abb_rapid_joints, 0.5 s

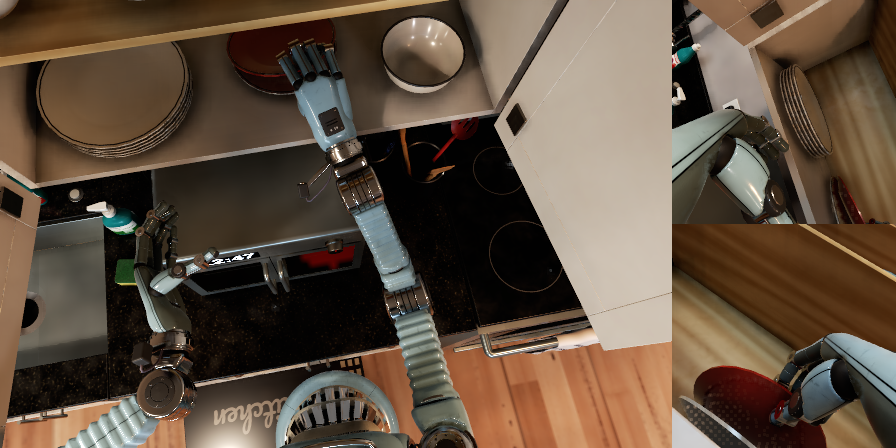R joints 64 13 -1 88 7 -37 8, 697 -45 586, 88 17 -45, 42 18 89, 0, tips 16 80 126, 25 95 126, 6 95 127, -12 94 122, -28 99 107. L joints -20 119 54 140 -133 56 19, 439 170 561, 63 -76 15, -76 -57 31, 108, tips 16 -23 126, 25 -155 127, 6 -155 127, -11 -156 122, -28 -156 103. Torso joints 516. Camera 166 -21 1310, 31 -6 -95, -18 -98 0
T_ROB_R: MoveAbsJ [63.7,12.6,-0.7,88.4,6.7,-37.3,7.6], vmax, fine, tool0;
T_ROB_R: g_MoveTo 0.0;
T_ROB_R: Set_thumb [16.1,80.4,125.5];
T_ROB_R: Set_index [24.6,95.5,126.4];
T_ROB_R: Set_middle [5.8,94.9,127.2];
T_ROB_R: Set_ring [-11.8,93.8,122.1];
T_ROB_R: Set_little [-27.5,98.8,106.7];
T_ROB_L: MoveAbsJ [-20.4,118.7,54.0,140.1,-132.6,56.3,18.6], vmax, fine, tool0;
T_ROB_L: g_MoveTo 108.0;
T_ROB_L: Set_thumb [16.2,-22.7,126.3];
T_ROB_L: Set_index [24.8,-155.2,127.4];
T_ROB_L: Set_middle [6.5,-155.2,127.3];
T_ROB_L: Set_ring [-11.3,-155.9,122.4];
T_ROB_L: Set_little [-27.9,-155.8,103.0];
Set_torso [516.3];

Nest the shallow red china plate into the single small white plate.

T_ROB_R: MoveAbsJ [63.4,11.1,-0.3,89.4,5.1,-44.5,9.1], vmax, fine, tool0;
T_ROB_R: Set_thumb [16.0,92.1,120.7];
T_ROB_R: Set_index [22.6,85.5,123.0];
T_ROB_R: Set_middle [5.7,92.1,126.2];
T_ROB_R: Set_ring [-11.6,92.5,122.2];
T_ROB_R: Set_little [-27.2,98.1,105.9];
T_ROB_L: MoveAbsJ [-20.5,118.8,54.0,140.0,-132.6,56.2,18.6], vmax, fine, tool0;
